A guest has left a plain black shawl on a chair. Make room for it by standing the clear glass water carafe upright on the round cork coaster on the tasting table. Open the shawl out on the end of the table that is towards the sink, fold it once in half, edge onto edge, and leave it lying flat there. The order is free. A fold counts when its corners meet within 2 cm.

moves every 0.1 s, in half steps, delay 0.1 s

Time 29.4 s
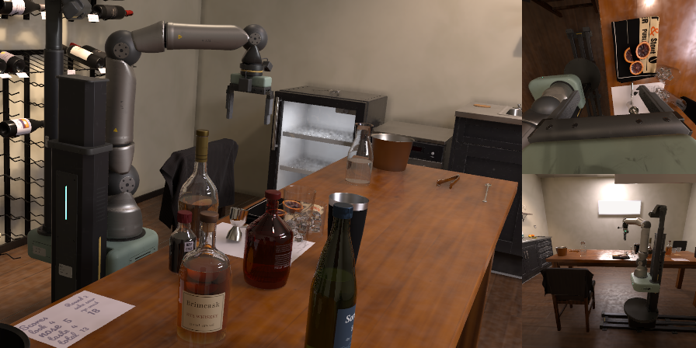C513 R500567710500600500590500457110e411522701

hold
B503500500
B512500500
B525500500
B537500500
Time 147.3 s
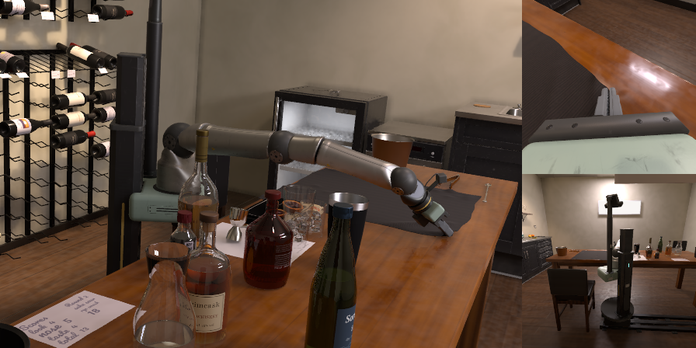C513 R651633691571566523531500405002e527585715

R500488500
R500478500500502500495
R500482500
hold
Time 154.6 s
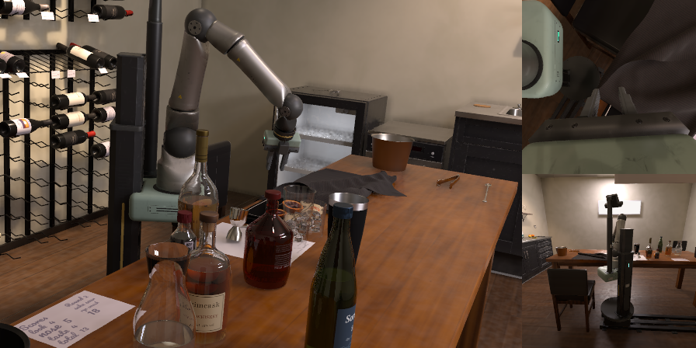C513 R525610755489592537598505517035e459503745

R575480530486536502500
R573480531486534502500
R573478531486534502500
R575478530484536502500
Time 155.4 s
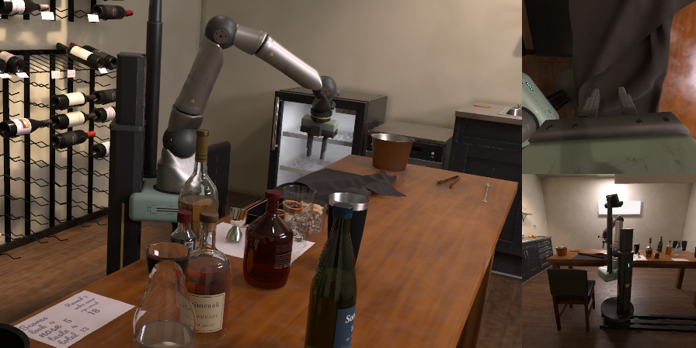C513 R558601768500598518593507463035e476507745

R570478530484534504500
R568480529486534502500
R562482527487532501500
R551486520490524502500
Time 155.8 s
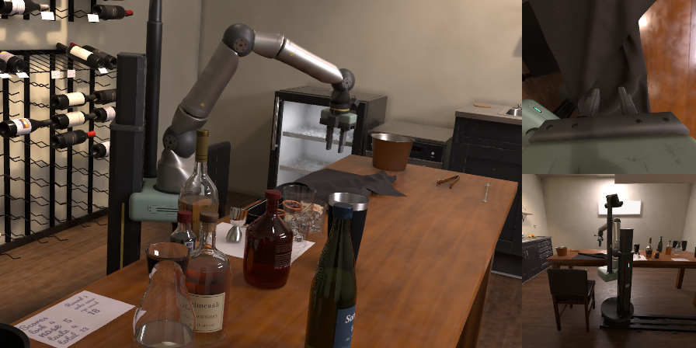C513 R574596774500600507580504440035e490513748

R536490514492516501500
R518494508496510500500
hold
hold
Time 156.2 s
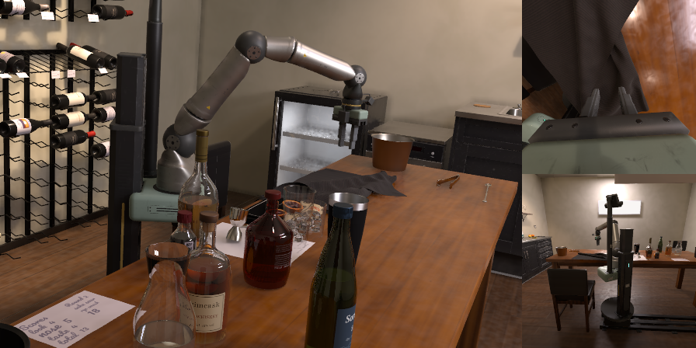C513 R582593778499600501571501429035e498517751

hold
R523508508503496497506
R546518518506494493500e537528491
R568530524510492492500
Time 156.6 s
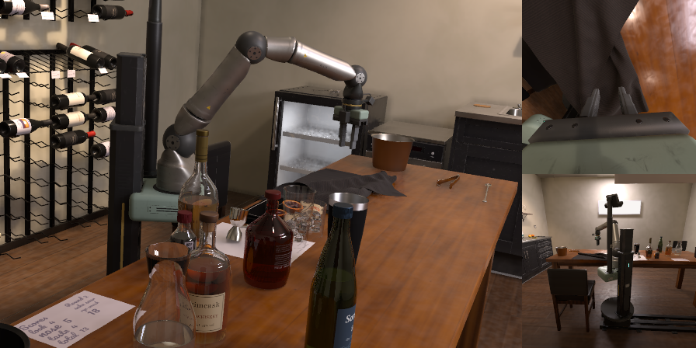C513 R584594778501600501571501430041e499518751

R583534529511492491500
R591538534513490490500
R594538535513490488500
R596536535512490487500
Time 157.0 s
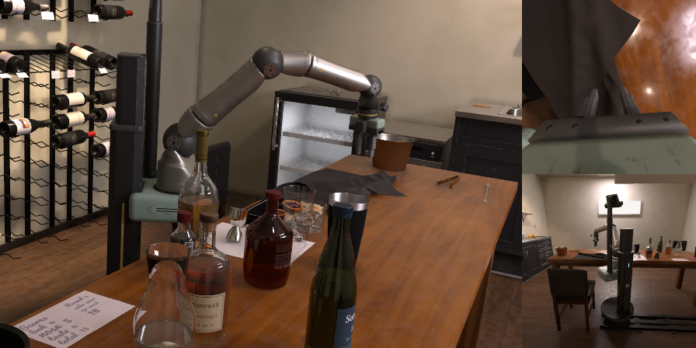C513 R599600784505599508575502434041e513529750

R597538536514490488500
R594538535514490488500
R594538535513490488500
R584540533512490487500
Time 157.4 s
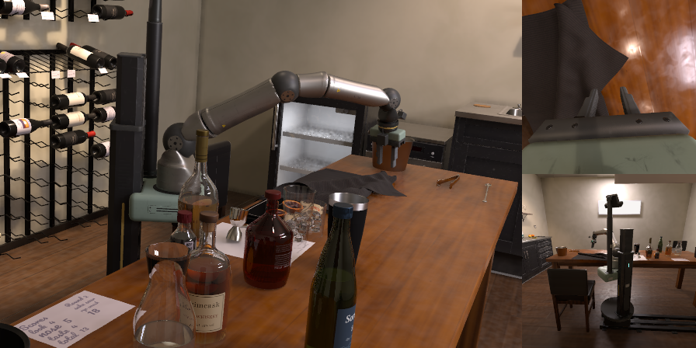C513 R622609792513597520580501441041e528547755

R570548528511492489500
R547548520508496493500
R529554514503498497500
R518552508
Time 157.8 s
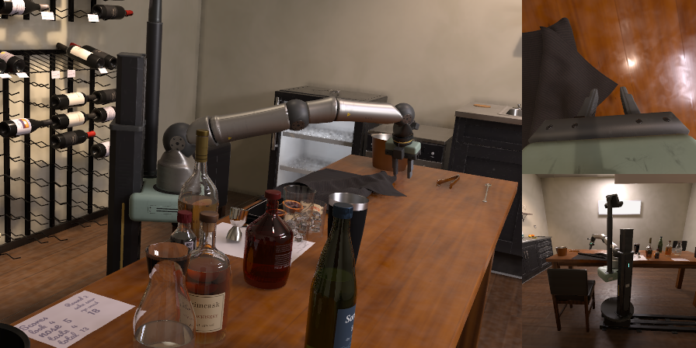C513 R637619798518594528584500446041e538569765

R512556508
R509550505
R506542504
R503526503
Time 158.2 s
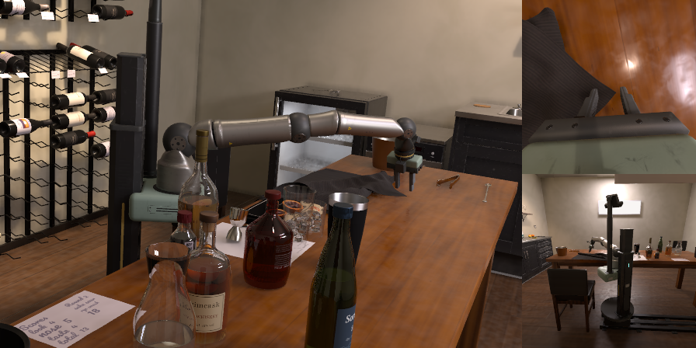C513 R640631799519594529584500446041e540579769

hold
hold
hold
hold
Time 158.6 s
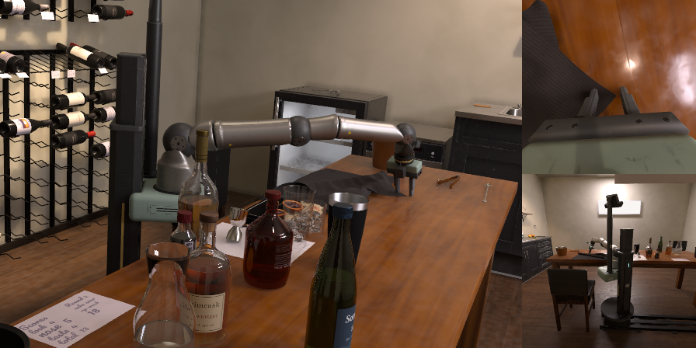C513 R641634799519594529584500446041e540581769

R497502497
R494506496
R495506498
R498508501
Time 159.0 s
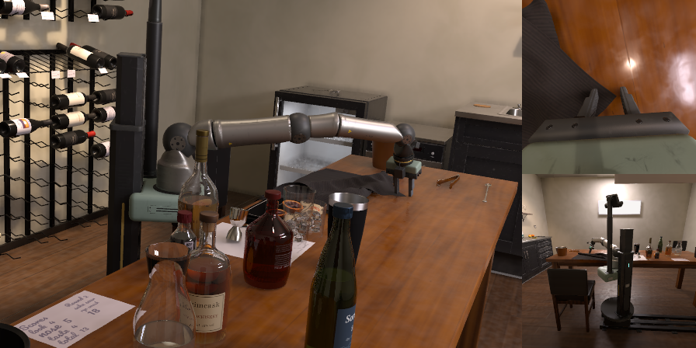C513 R640634799519594529584500446040e540578767

R498510501
R498510501500500500490
hold
R502510499498498501490
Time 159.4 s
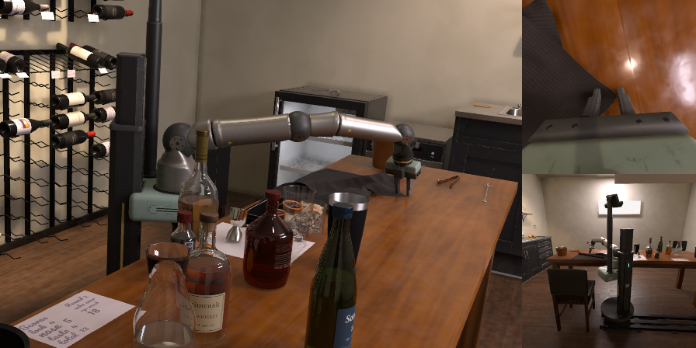C513 R640635799519594529584500446030e539577766

R500508500
R500508500498500501490
hold
R500510500500500500495
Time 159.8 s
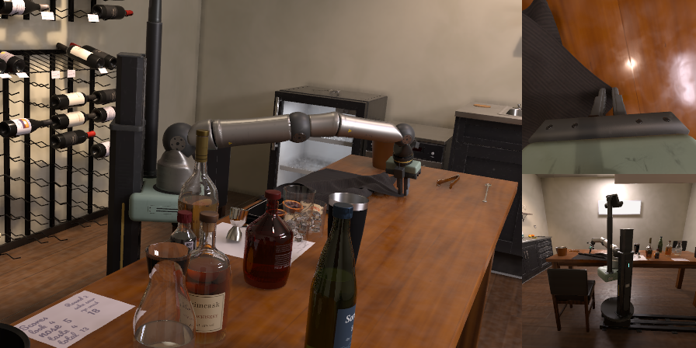C513 R640635799519594529584500446011e540578766

R502510499500500500495
R500510500500500500495
hold
hold
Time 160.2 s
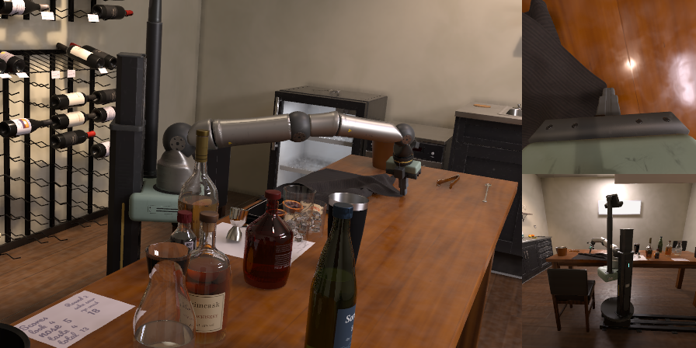C513 R640635799520594529584499446000e539577766

hold
R500508500
hold
hold
R500496500
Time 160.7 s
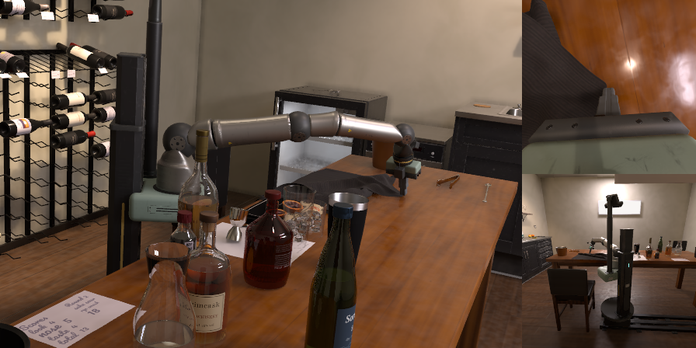C513 R640635799519594529584499446000e539577766

R497488499
R497484499
R499482498500500500540
hold
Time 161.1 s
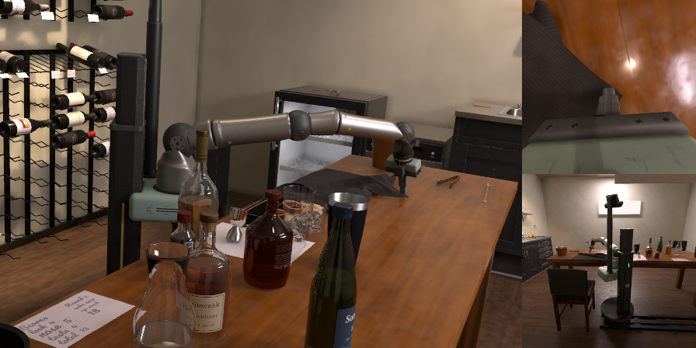C513 R639632798519594529584500446000e539576765

hold
R500500500
hold
hold
hold
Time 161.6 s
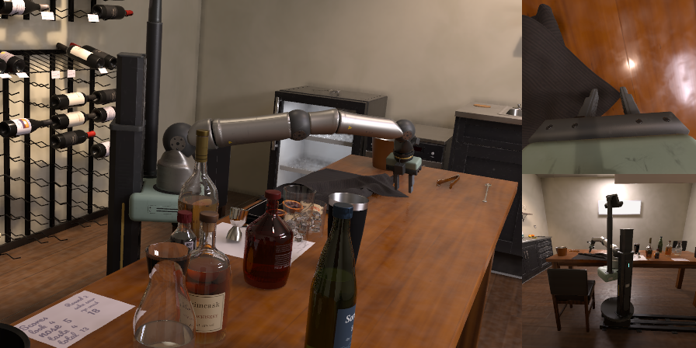C513 R639631798519594529584500446040e539576766

R507502486502500499510
R513504473504502499500
R511514478504502499500
R504520490
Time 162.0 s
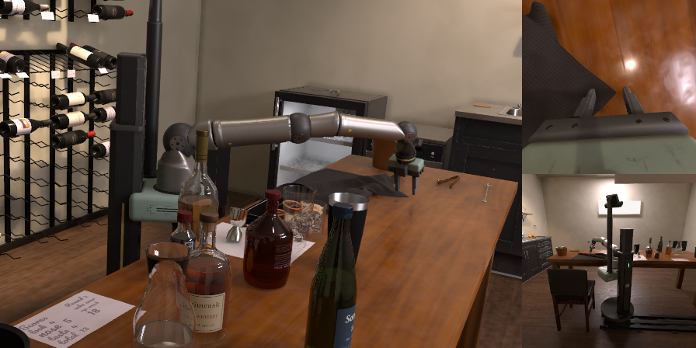C513 R641632795520593530584500445050e540578765

R501516497
hold
hold
hold
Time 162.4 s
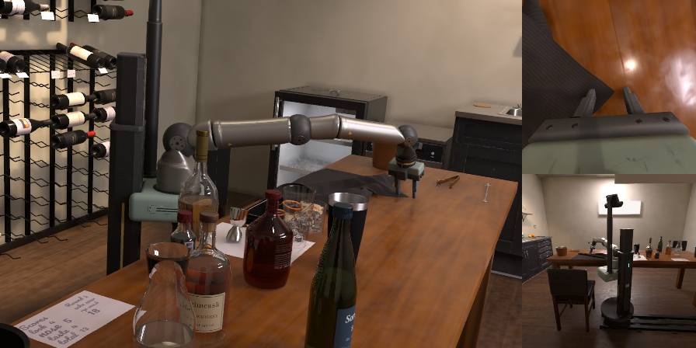C513 R641634794520593531584500445050e540579764

hold
R500502500
R500504500
R500506500
R497506499
R488508492491500506500
R477508486483500511500
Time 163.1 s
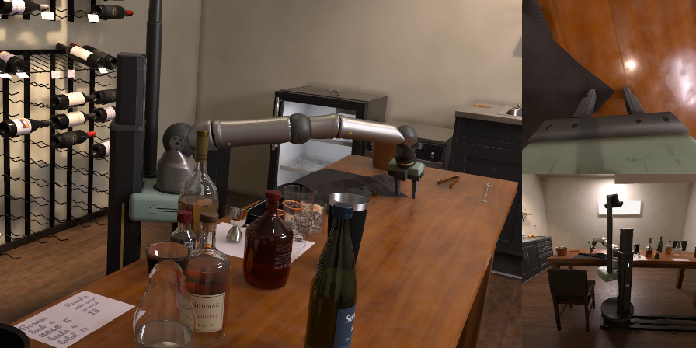C513 R641634794520593530584500445050e540578763

R471508486479500513500
R468508485477500513500
R467508483476498514500
R469508482478498515500
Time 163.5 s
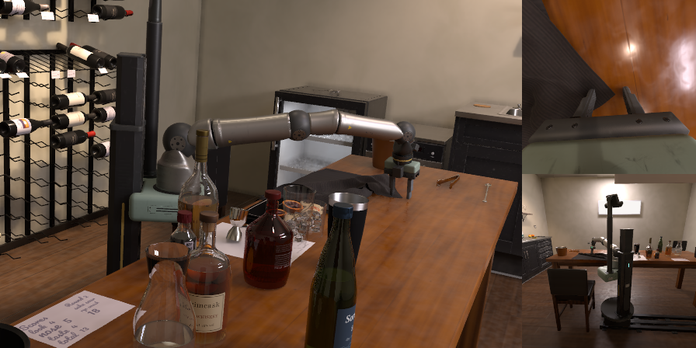C513 R635635791511598516584500445050e539576766

R469508482478500515500
R471508486477500513500
R481508490486500508500
hold
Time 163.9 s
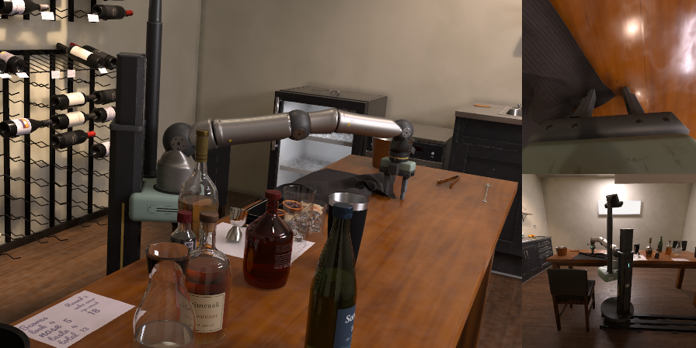C513 R629635787501600501584500445050e539577771

hold
hold
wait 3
R497498499500506500500
R497494497498516501500
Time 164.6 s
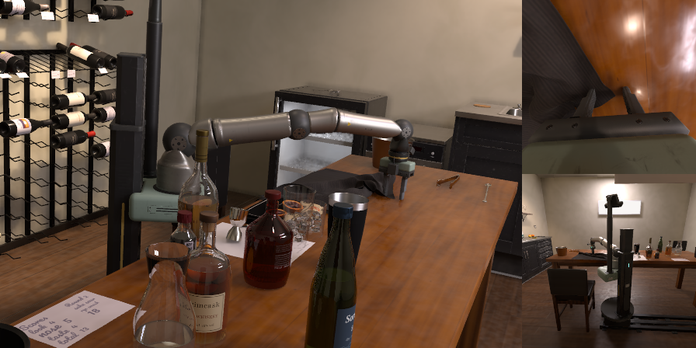C513 R628635787500600500583500445050e539576771

R496496495498524501500
R494502496498530501500
R496502495500520500500
hold
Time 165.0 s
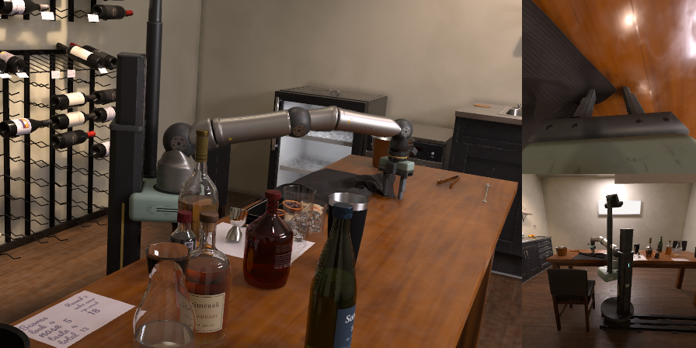C513 R627635786500600499573500431050e539574770

hold
hold
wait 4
R501502502
R501504504
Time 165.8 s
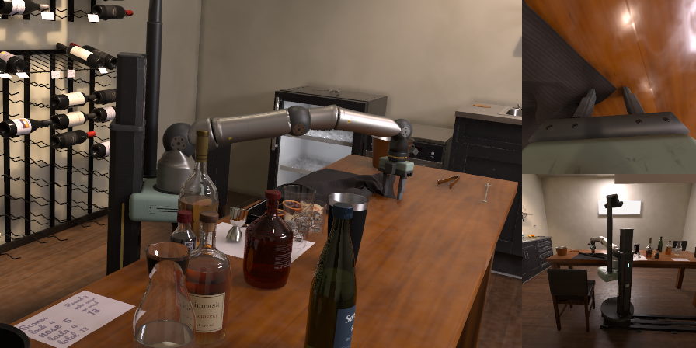C513 R627635786500600500571500430050e538573769

R501506504
R501508502
R503508501500500500488
hold
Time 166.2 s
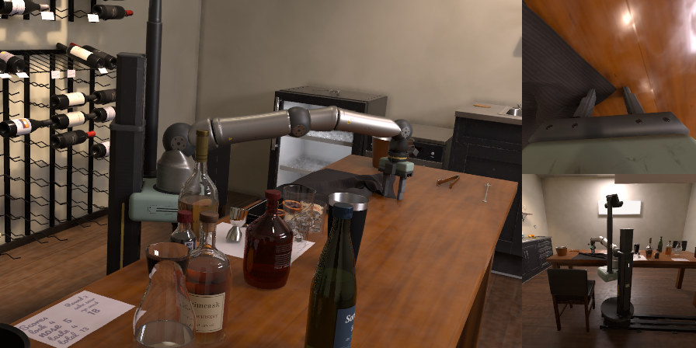C513 R627635786500600500571500430050e539574770

R501508502500500500475
hold
R501508497498500501490
R501508497498500501490
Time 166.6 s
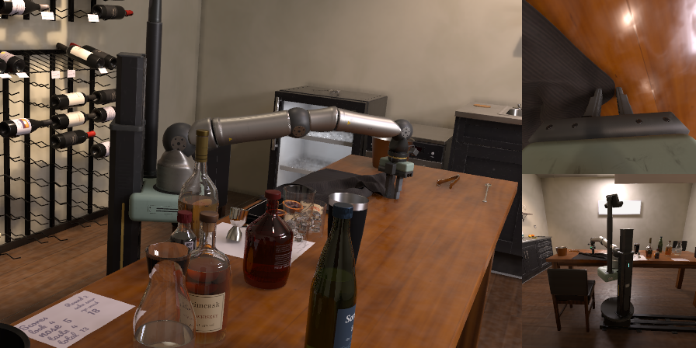C513 R627635787499600500571501430025e539575770

R502508499500500500492
R502508499499500498492
hold
R501506497498500501495
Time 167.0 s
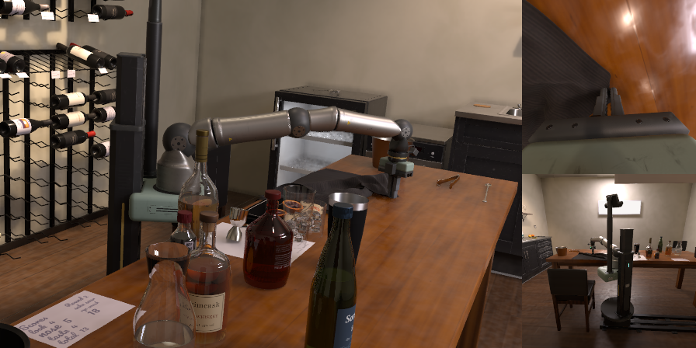C513 R627635787500600500571500430006e539575770

hold
hold
hold
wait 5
R500492500
